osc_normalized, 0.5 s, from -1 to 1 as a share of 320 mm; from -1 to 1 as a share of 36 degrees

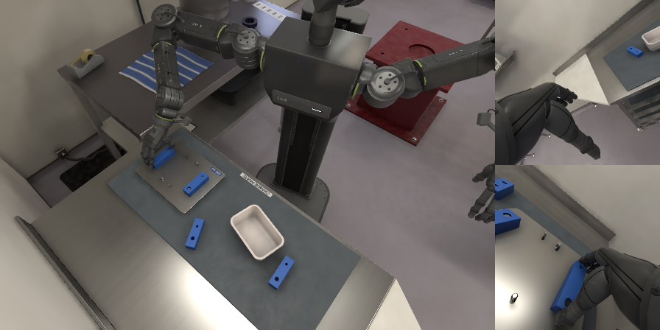R 413 -372 37, 10 8 -99, 96 -26 8, 81, tips 13 -12 101, 18 89 104, 3 86 106, -10 82 102, -23 81 89. L 324 465 274, 0 0 -100, -100 0 0, 81, tips 13 10 103, 18 -89 104, 3 -90 105, -11 -90 102, -24 -88 86. Base. Camera 825 150 844, -52 -25 -82, -43 90 0

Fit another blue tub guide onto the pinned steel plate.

[0.009, 0.013, 0.086, 0.000, 0.000, 0.000, -1.00, 0.000, -0.017, -0.011, 0.000, 0.022, -0.015, 0.000, 0.030, -0.013, 0.000, 0.042, -0.012, 0.000, 0.035, -0.019, 0.000, 0.000, 0.000, 0.000, 0.000, 0.000, -1.00, 0.000, 0.000, 0.000, 0.000, 0.000, 0.000, 0.000, 0.000, 0.000, 0.000, 0.000, 0.000, 0.000, 0.000, 0.000, 0.000, 0.000, 0.000]
